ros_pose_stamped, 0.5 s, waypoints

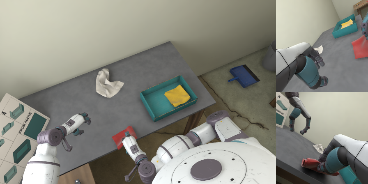R 525 24 806, 60 -6 -80, 80 -8 60, 0, tips 21 44 155, 29 64 155, 6 65 155. L 709 190 834, 12 -21 -97, -48 85 -24, 37, tips 22 -29 153, 30 -87 155, 6 -87 154. Base. Camera 112 144 2007, 46 -24 -85, -51 -86 -4
right_pose: {position: {x: 0.5255, y: 0.0243, z: 0.8055}, orientation: {x: 0.702, y: 0.638, z: 0.212, w: 0.235}}
right_gripper: {position: 0.0000}
right_thumb: {thumb_x: 0.0208, thumb_y: 0.0443, thumb_z: 0.1549}
right_index: {index_x: 0.0293, index_y: 0.0637, index_z: 0.1552}
right_middle: {middle_x: 0.0056, middle_y: 0.0655, middle_z: 0.1554}
left_pose: {position: {x: 0.7089, y: 0.1898, z: 0.8338}, orientation: {x: -0.252, y: 0.960, z: -0.118, w: 0.030}}
left_gripper: {position: 0.0372}
left_thumb: {thumb_x: 0.0216, thumb_y: -0.0292, thumb_z: 0.1534}
left_index: {index_x: 0.0301, index_y: -0.0870, index_z: 0.1547}
left_middle: {middle_x: 0.0058, middle_y: -0.0865, middle_z: 0.1541}
base: {forward: 0.0000, left: 0.0000, turn_left: 0.000}

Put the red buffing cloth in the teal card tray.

right_pose: {position: {x: 0.5878, y: -0.0441, z: 0.9229}, orientation: {x: 0.739, y: 0.672, z: 0.029, w: 0.030}}
right_thumb: {thumb_x: 0.0222, thumb_y: 0.0611, thumb_z: 0.1501}
right_index: {index_x: 0.0289, index_y: 0.0536, index_z: 0.1518}
right_middle: {middle_x: 0.0060, middle_y: 0.0608, middle_z: 0.1533}
left_pose: {position: {x: 0.7087, y: 0.1894, z: 0.8339}, orientation: {x: -0.252, y: 0.960, z: -0.118, w: 0.030}}
left_gripper: {position: 0.0373}
left_thumb: {thumb_x: 0.0217, thumb_y: -0.0293, thumb_z: 0.1534}
left_index: {index_x: 0.0301, index_y: -0.0873, index_z: 0.1553}
left_middle: {middle_x: 0.0058, middle_y: -0.0867, middle_z: 0.1541}
base: {forward: -0.0001, left: 0.0000, turn_left: 0.000}
